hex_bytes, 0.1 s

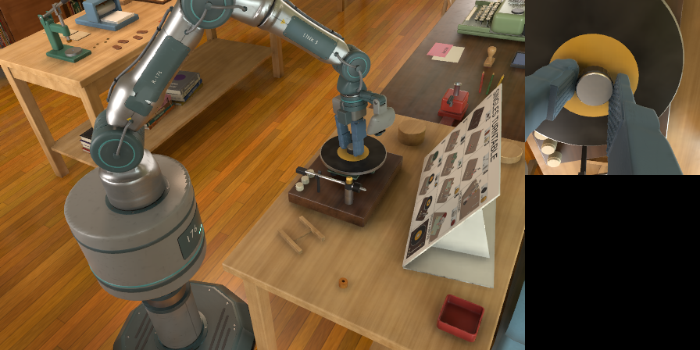R 178 769 1010, 7 99 -9, 58 -12 -81, 32. Base. Camera 876, -7 63 77, 99 10 0

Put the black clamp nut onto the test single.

80980D8028017F478F780800800800
